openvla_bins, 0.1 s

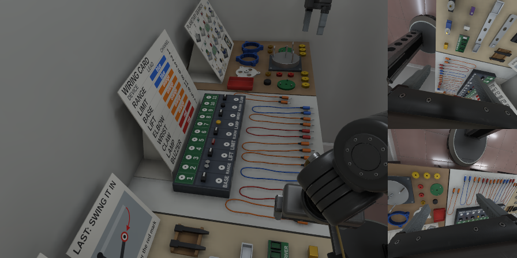R 447 -374 1181, -7 92 39, 10 39 -91, 110. L 210 161 566, 17 44 88, -97 -8 22, 100. Base. Camera 739, -8 -78 -63

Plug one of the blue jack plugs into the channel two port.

129 140 129 119 111 124 255 128 128 128 128 128 128 232 128 128 128
